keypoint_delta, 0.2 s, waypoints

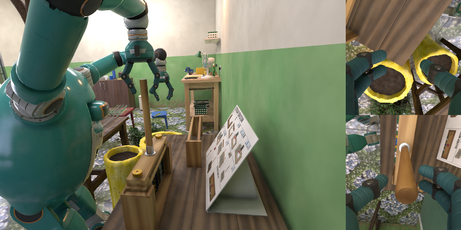R -103 94 652, 0 100 0, 100 0 1, 42, tips 0 -30 145, 12 29 147, -12 29 147. L -68 221 1135, 0 100 -1, -93 0 -37, 45, tips 0 32 145, 12 -31 147, -12 -31 147. Base. Camera 504, -2 28 96, 100 6 0

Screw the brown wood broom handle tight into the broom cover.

R500500500509500500491500500t500505500i500494500m500495500 L500500500496500498504500502t500500500i500499500m500500500 B500500500
